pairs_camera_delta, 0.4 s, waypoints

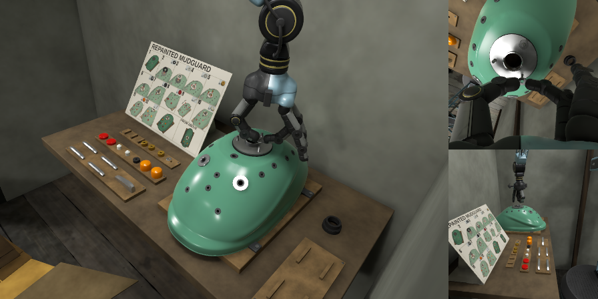R 89 -22 743, -7 82 57, 98 17 -13, 9, tips 0 -18 158, 30 100 174, 0 14 160, -30 101 174. Base. Camera 626, 7 -82 -57

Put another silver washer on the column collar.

position x=-1 y=+12 z=+6 grip=-9 thumb thumb_x=+0 thumb_y=+3 thumb_z=-1 index index_x=+0 index_y=+0 index_z=+0 middle middle_x=+0 middle_y=-4 middle_z=-2 ring ring_x=+0 ring_y=+0 ring_z=+0
